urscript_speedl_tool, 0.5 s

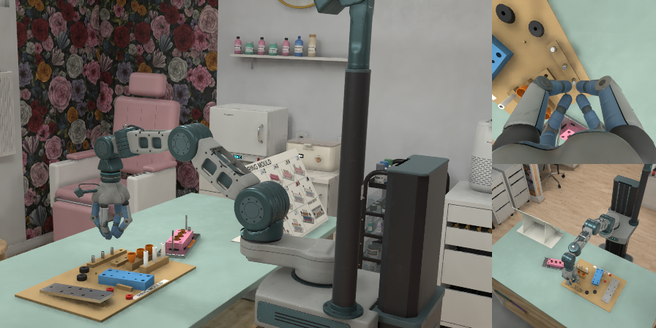R -390 583 1788, 0 100 0, 22 0 97, 18, tips 0 -19 157, 19 0 157, 0 19 158, -18 0 157. Base. Camera 1522, 1 20 98, 100 -3 0

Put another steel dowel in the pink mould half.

speedl(in_tool([-0.001, -0.003, 0.056, 0.00, 0.00, 0.00]), a=5)
rq_move(225)
set_thumb([0.000, 0.000, 0.000])
set_index([0.000, 0.000, 0.000])
set_middle([0.000, 0.000, 0.000])
set_ring([0.000, 0.000, 0.000])
set_base([0.000, 0.000, 0.000])
